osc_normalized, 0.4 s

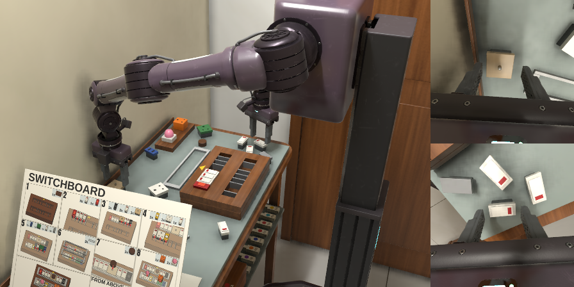R 268 -270 72, 0 0 -100, 92 -39 0, 56. L 586 128 73, -1 0 -100, -100 9 1, 60. Base. Camera -171 1081 935, 35 -77 -53, -91 -40 -1

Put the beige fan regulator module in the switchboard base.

[0.002, 0.011, 0.002, 0.000, 0.000, 0.000, -0.01, 0.000, 0.000, 0.000, 0.000, 0.000, 0.000, -0.09, 0.000, 0.000, 0.000]
